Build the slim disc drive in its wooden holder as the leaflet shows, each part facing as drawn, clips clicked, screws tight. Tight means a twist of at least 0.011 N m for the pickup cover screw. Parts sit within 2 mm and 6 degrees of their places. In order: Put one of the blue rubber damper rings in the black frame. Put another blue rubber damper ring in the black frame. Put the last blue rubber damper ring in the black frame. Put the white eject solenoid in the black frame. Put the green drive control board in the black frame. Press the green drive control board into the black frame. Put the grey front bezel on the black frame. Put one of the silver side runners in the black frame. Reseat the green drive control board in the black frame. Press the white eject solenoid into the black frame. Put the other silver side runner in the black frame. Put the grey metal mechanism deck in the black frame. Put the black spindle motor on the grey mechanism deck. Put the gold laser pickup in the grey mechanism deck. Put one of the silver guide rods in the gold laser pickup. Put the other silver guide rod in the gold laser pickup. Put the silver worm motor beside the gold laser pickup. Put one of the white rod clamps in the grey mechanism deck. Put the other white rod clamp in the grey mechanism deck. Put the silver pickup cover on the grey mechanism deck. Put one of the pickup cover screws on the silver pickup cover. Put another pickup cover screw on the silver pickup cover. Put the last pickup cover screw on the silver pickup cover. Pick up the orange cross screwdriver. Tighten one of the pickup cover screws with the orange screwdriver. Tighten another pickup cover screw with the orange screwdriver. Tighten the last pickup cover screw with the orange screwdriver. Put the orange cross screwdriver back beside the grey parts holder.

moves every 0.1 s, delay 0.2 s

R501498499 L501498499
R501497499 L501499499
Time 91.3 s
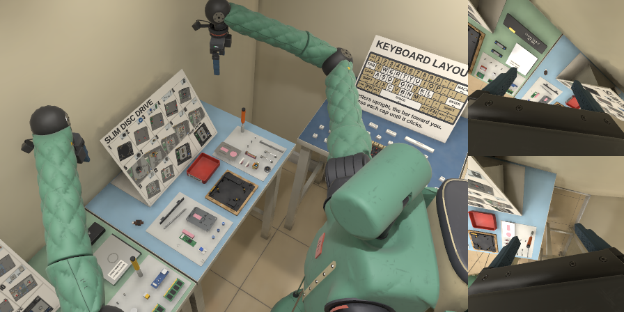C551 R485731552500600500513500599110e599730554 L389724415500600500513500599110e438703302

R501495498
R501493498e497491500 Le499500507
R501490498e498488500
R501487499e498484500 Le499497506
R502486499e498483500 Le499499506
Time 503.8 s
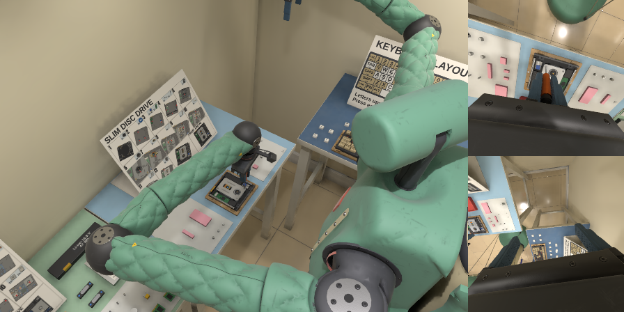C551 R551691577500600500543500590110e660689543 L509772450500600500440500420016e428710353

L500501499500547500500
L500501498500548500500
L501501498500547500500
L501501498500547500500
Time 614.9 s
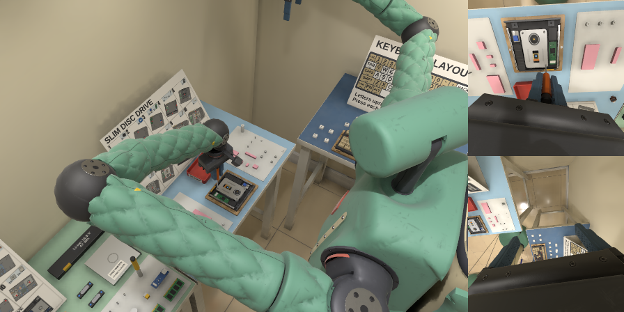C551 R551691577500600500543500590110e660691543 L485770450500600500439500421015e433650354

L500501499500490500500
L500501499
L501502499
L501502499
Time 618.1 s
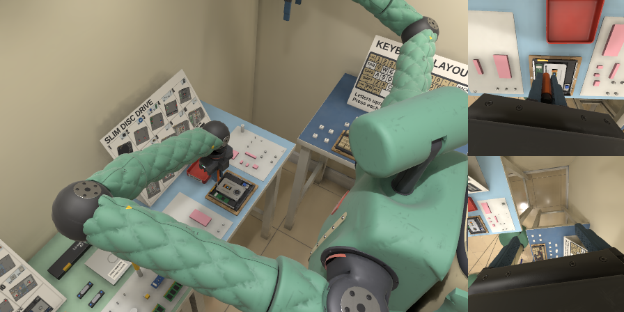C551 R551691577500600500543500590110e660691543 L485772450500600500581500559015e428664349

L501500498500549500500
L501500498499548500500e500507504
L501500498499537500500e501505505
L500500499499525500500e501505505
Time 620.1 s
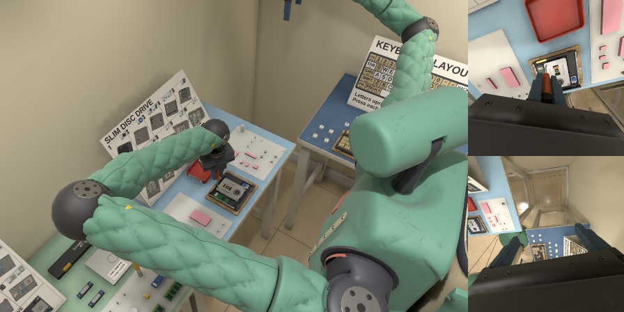C551 R551691577500600500543500590110e659691543 L485770450500600500579500561015e428662350

L501498499500448500500e502498506
L501500499500448500500e503500507
L501499499500449500500e503499506
L500498498500448500500e502498506
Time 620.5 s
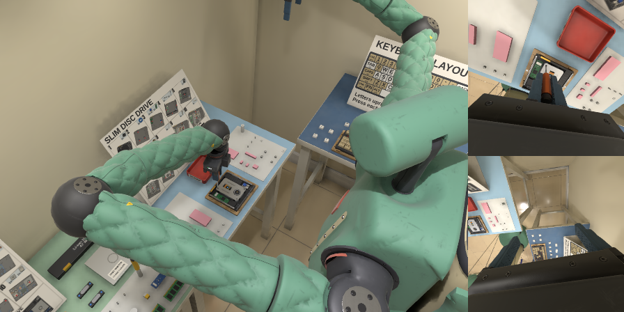C551 R551691577500600500543500590110e660691543 L485770450500600500515500599015e429660351

L500498498500448500500e502497506
L501498499500447500500e503496507
L501499499500448500500e504498508
L500498499500448500500e503497507
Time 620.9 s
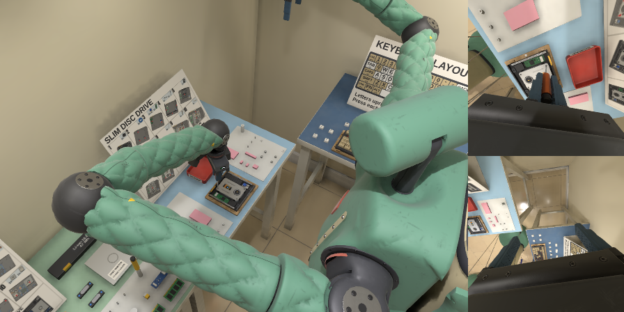C551 R551691577500600500543500590110e660691543 L485770450500600500443500582015e430657352

L500499499500448501500e503497507
L500499498500448501500e504496507
L500499498500448500500e504495507
L501497499501447500500
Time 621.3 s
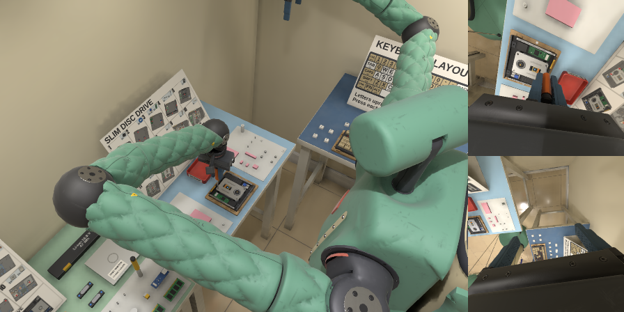C551 R551691577500600500543500590110e660691543 L485771450500600499402500521015e432654353

L501498499500447500500
L501499499500447500500
L500498499500449500500e506493510
L500498499500452500500e507491510
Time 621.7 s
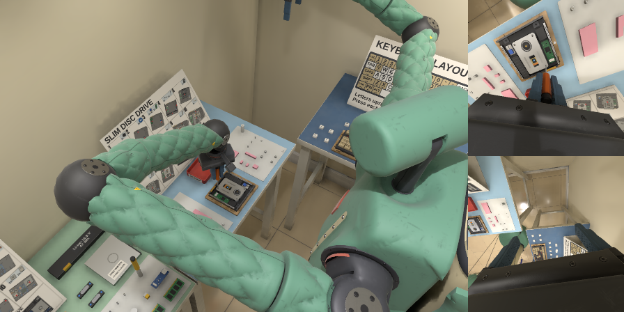C551 R551691577500600500543500590110e660691543 L485770450500600500415500447015e433650354

L500499499500463501500
L501501498500477500500
L501500499500490500500
L500501498
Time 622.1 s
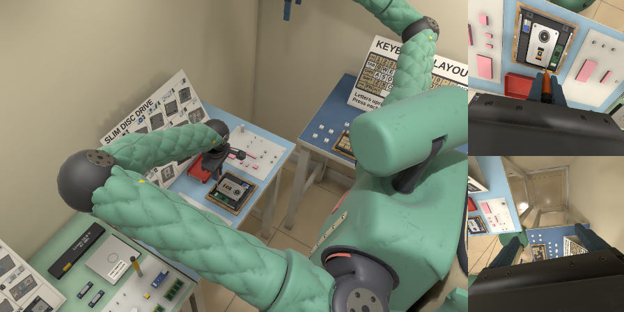C551 R551691577500600500543500590110e660691543 L485771450500600500460500408015e435646356

L500501499
L500502499
hold
hold
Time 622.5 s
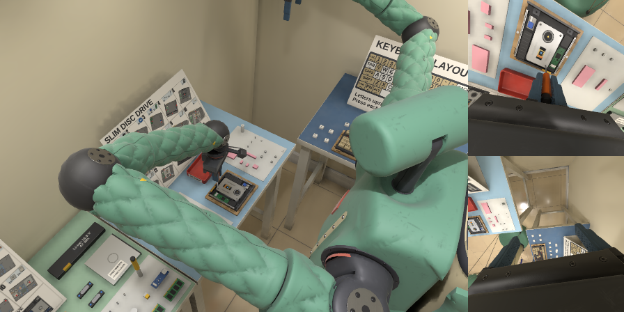C551 R551691577500600500543500590110e660691543 L485772450500600500465500406015e435647356

L501499499
L501497499
hold
L501498498
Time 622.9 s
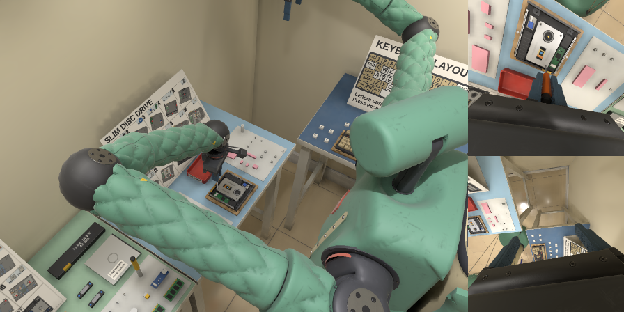C551 R551691577500600500543500590110e660691543 L485771450500600500465500406015e435647356

L501500498
L501501499
L501501499500505500500
L501500499500513500500
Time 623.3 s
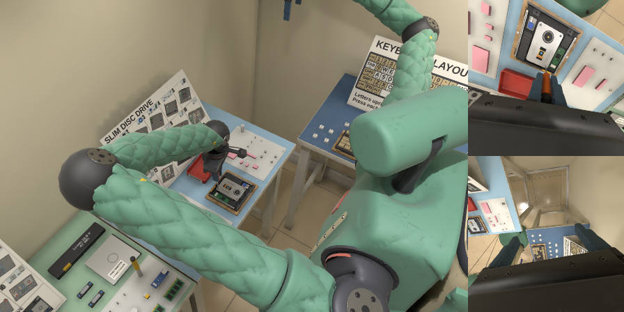C551 R551691577500600500543500590110e660691543 L485772450500600500465500406015e435647356

L500500499500522500500
L500500499500530500500
L500500498501539500500e496513500
L500500498501546500500e496513500
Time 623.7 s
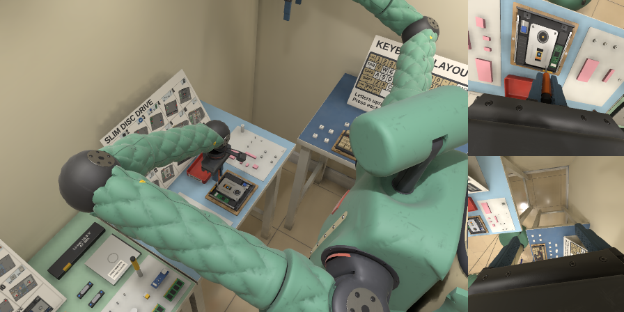C551 R551691577500600500543500590110e660691543 L485772450500600499440499420015e434649356

L500500498500548500500e495515500
L500500499500549500500e496515501
L500500499500549499500e496514501
L500500498500549500500
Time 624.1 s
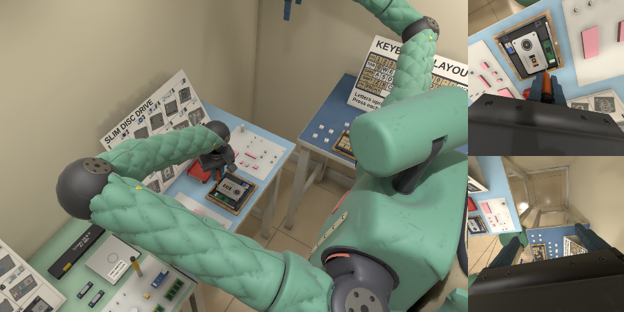C551 R551691577500600500543500590110e660691543 L485772450500600500403500476015e432652354

L501500498500549500500
L501500498500549500500
L501500498500549500500e498512502
L501500498500549499500e498511502
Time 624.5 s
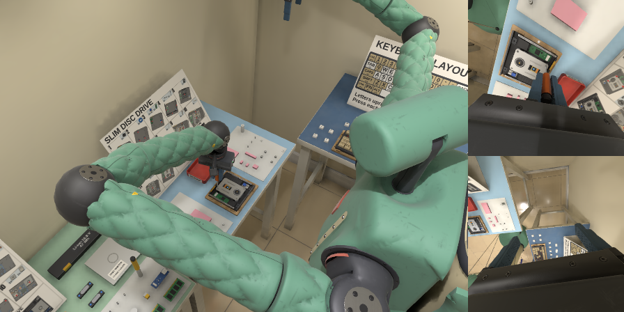C551 R551691577500600500543500590110e660691543 L485772450500600500407500537015e431655353

L501500498500549499500e498511502
L500500498500549500500
L500500498500549500500
L500500499500549500500
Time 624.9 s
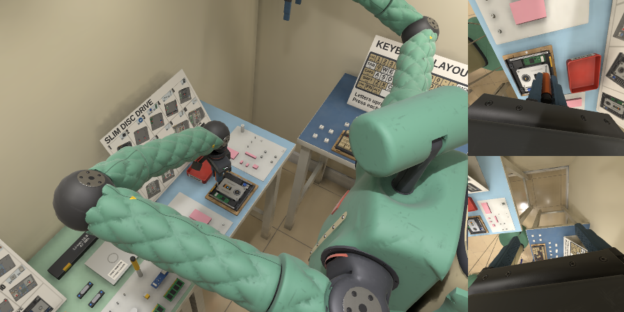C551 R551691577500600500543500590110e660691543 L485772450500600500454500589015e430658352

L500500499500549500500e499510504
L500500499500549500500e500508504
L501500499500549500500e499509504
L501500499500548500500e499510504
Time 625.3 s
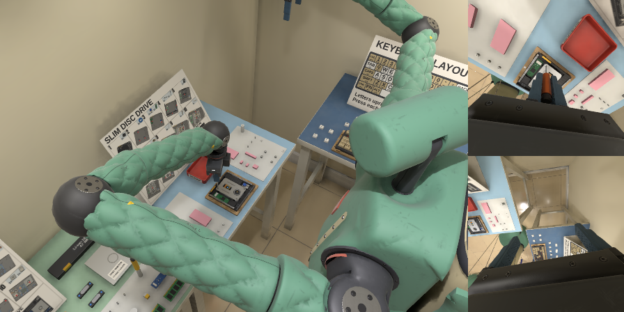C551 R551691577500600500543500590110e660691543 L485772450500600500532500595015e429661351

L501500499500549500500e499509504
L501500499500549500500e499510503
L501500498500549500500e499509503
L501500498500549500500e499509502
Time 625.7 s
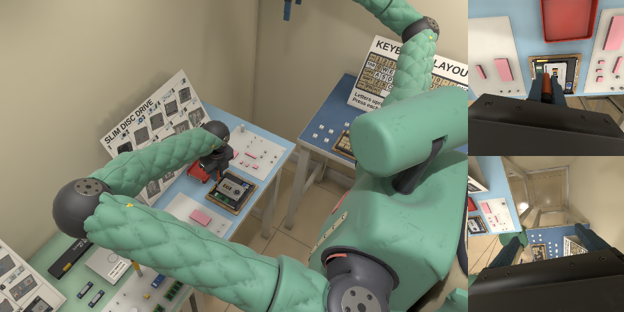C551 R551691577500600500543500590110e660691543 L485772450500600500586500552015e428663350

L501500498500549500500e499509502
L501499498500547500500e499509503
L500500499500537500500e499508504
L500500499500525500500e500507504
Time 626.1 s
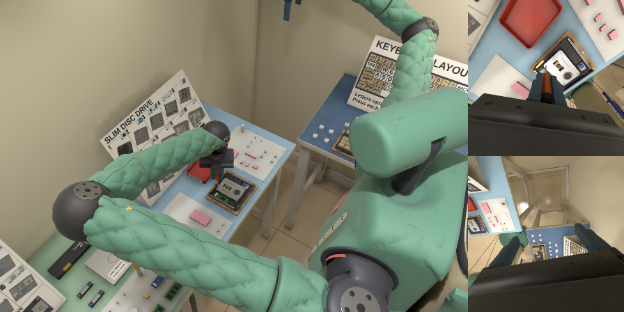C551 R551691577500600500543500590110e660691543 L485772450500600500599500484015e428665349

L500500499500512500500e501506505
hold
hold
hold
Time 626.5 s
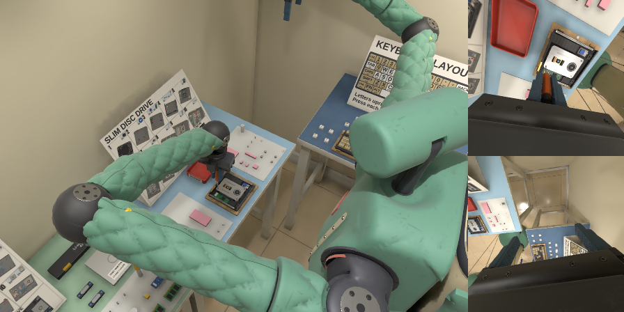C551 R551691577500600500543500590110e660691543 L485772450500600500592500462015e428665349

L500497499
L500494499
L500494498500494500500
L501496498500486500500
L501498498500470500500
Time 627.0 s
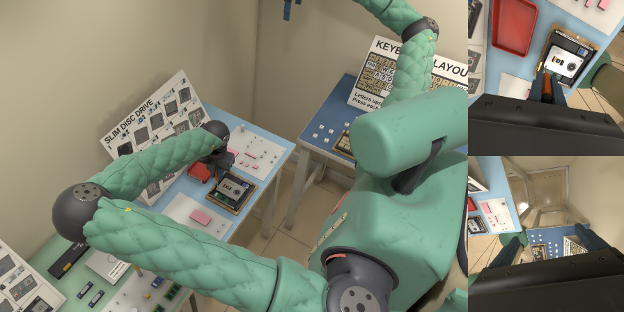C551 R551691577500600500543500590110e660691543 L485771450500600500593500463015e428665349

L501498499500456500500e502499506
L501499499500450500500e503497507
L501499499500448500500e503497507
L501498499500448500500e502499506
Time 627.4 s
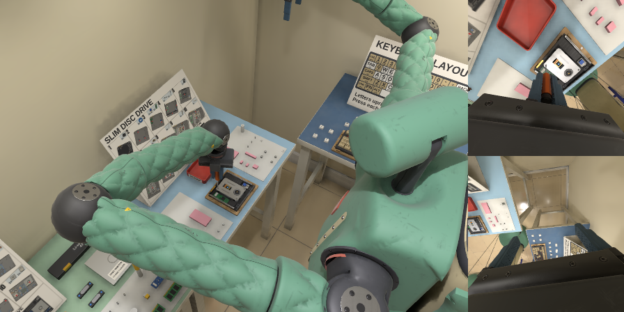C551 R551691577500600500543500590110e660691543 L485771450500600500599500511015e428663350

L500497499500448500500e502498505
L500498498500448500500e502498506
L500499498501449500500e502499506
L501498499501449501500e503499507
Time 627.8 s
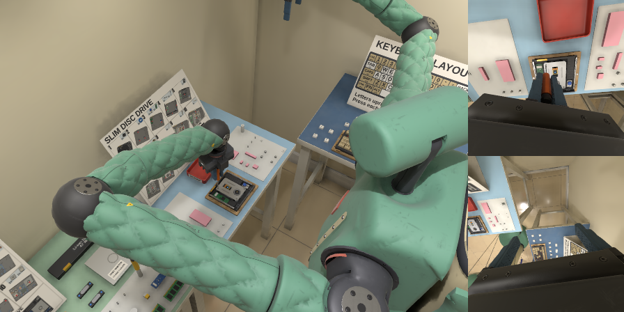C551 R551691577500600500543500590110e660691543 L485771450500600500565500576015e429660350

L501499499500448500500e503499507
L501499499500447500500e503498507
L500498499500447500500e503496507
L501498498500448500500e503497507
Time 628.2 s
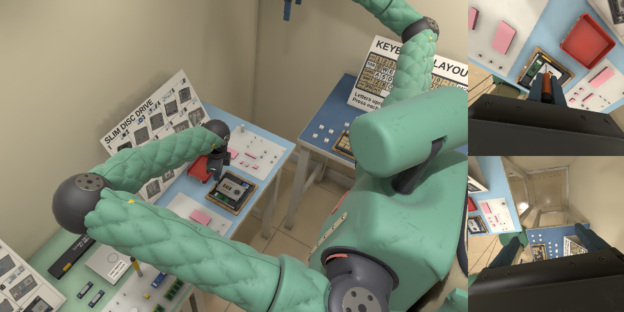C551 R551691577500600500543500590110e660691543 L485771450500600500496500600015e430658351

L501498499500448500500e504497507
L501499499500447500500e504497507
L500499499500447500500e504497508
L500497499500447500500e504495508
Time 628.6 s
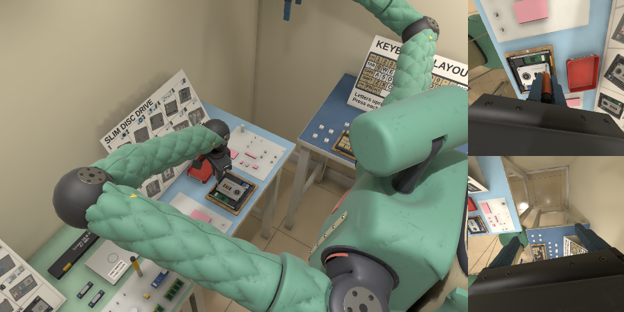C551 R551691577500600500543500590110e660691543 L485771450500600500429500570015e431655353

L500499498500448500500e504495508
L500499498500448501500
L500498498500447501500
L501498499500448500500e505494509
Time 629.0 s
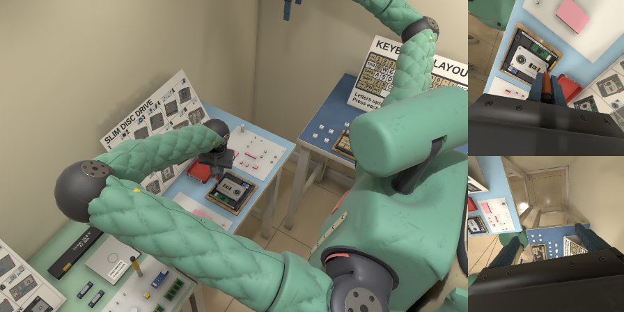C551 R551691577500600500543500590110e660691543 L485771450500600500400500502015e433651354

L501499499501448500500e506493509
L500499499500448500500e507493510
L501499498500451500500
L501498499500463500500
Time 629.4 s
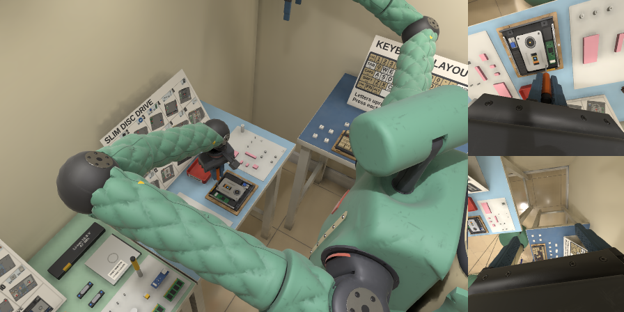C551 R551691577500600500543500590110e660691543 L485771450500600500427500432015e435646356

L501500499500478500500
L500501499500490500500
L499501498
L500501498
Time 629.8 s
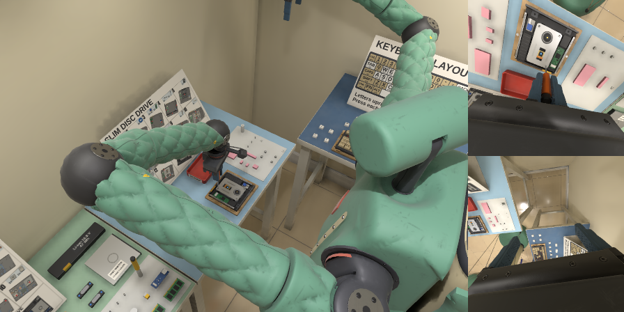C551 R551691577500600500543500590110e660691543 L486771450500600500463500407015e437644357

L500502498
hold
hold
hold
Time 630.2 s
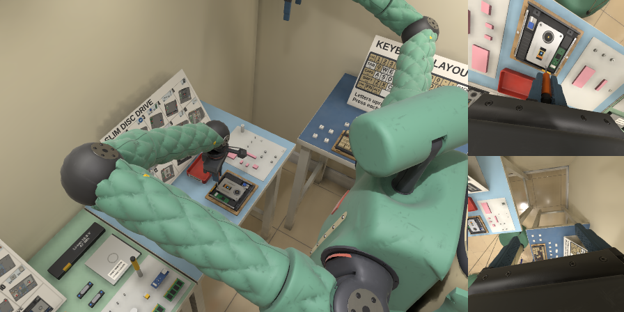C551 R551691577500600500543500590110e660691543 L485772450500600500466500406015e437644357

L501499499
L501498499
L501497499
hold
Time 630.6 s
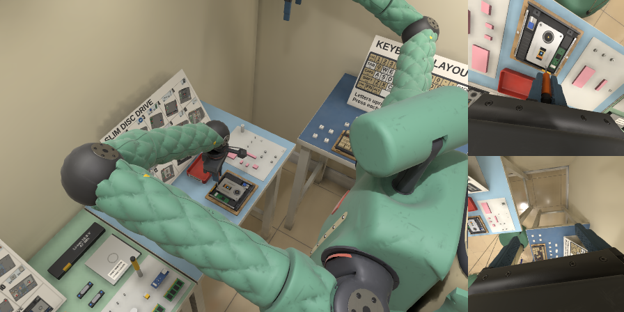C551 R551691577500600500543500590110e660691543 L485772450500600500466500406015e437644357

L500499498
L500502498
L500502499500505500500
L500502499500512500500
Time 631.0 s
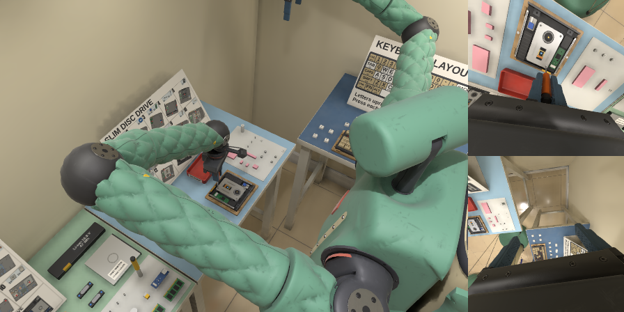C551 R551691577500600500543500590110e660691543 L485772450500600500466500406015e437644357

L501502499500522500500
L501502499501530500500
L501502499501536500500e496513502
L500502499501541500500e496514501
